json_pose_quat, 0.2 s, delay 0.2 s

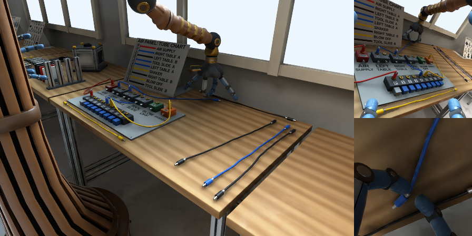R 771 -232 26, -1 0 -100, 97 24 -1, 16, tips 0 -18 163, 146 0 157, 0 18 163, -146 0 158. L 124 297 244, 84 -55 1, -19 -26 95, 195, tips 0 110 179, 110 0 179, 0 -109 179, -109 0 179. Camera -220 -1006 505, 63 64 -44, 72 -70 0
{"right": {"position": [0.771, -0.232, 0.026], "rotation": [0.002, -0.618, -0.786, 0.003], "gripper": 0.016, "thumb": [0.000, -0.018, 0.163], "index": [0.146, 0.000, 0.157], "middle": [0.000, 0.018, 0.163], "ring": [-0.146, 0.000, 0.158]}, "left": {"position": [0.124, 0.297, 0.244], "rotation": [0.562, 0.664, 0.229, 0.437], "gripper": 0.195, "thumb": [0.000, 0.110, 0.179], "index": [0.110, 0.000, 0.179], "middle": [0.000, -0.109, 0.179], "ring": [-0.109, 0.000, 0.179]}}

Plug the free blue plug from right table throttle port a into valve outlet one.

{"right": {"position": [0.774, -0.231, 0.027], "rotation": [0.000, -0.608, -0.794, 0.002], "thumb": [0.000, -0.018, 0.162], "index": [0.147, 0.000, 0.157]}, "left": {"position": [0.123, 0.297, 0.244], "middle": [0.000, -0.110, 0.179], "ring": [-0.110, 0.000, 0.179]}}
